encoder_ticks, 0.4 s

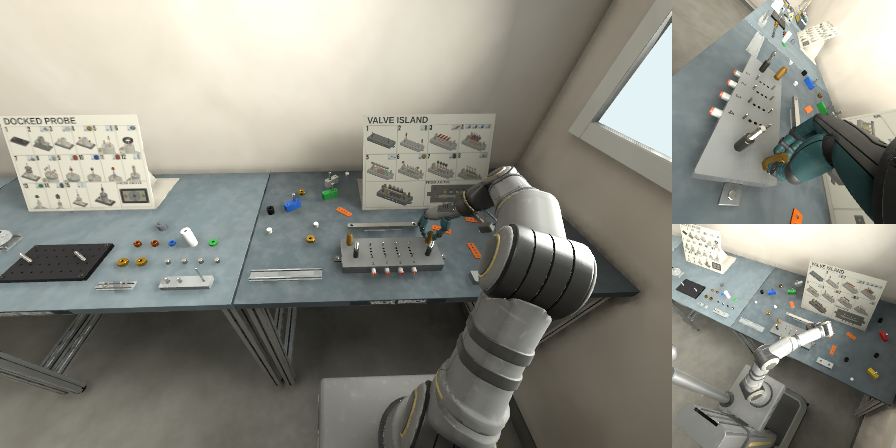R joints 31 25 1 85 37 76 -104, 479 -119 59, -1 0 -100, 44 90 -1, 11, tips 12 26 105, 17 50 105, 3 50 105. Torso joints 425. Base. Camera 21 156 552, 72 -2 -69, -3 -100 0
2398,2328,2065,3016,2471,2915,865,11,12,26,105,17,50,105,3,50,105,425,0,0,2048

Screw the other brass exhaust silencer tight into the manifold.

2289,2099,2013,3319,2402,2451,1469,0,14,37,102,17,44,103,3,46,103,425,0,0,2048
